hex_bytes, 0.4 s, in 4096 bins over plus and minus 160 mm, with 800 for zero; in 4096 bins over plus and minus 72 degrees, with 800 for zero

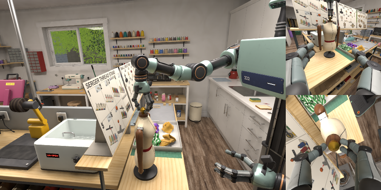R -12 298 729, 2 100 1, 81 -1 -58, 33, tips 0 -26 145, 12 25 147, -12 24 146. L 295 420 485, -72 0 69, 69 0 72, 99, tips 0 59 146, 12 -58 147, -12 -58 147. Base. Camera 692, -1 29 96, 100 4 0

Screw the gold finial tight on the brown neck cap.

8048047FF7FA7FA609BBF800800800800800800800800800800800800800800800367800800800800800800800800800800800800
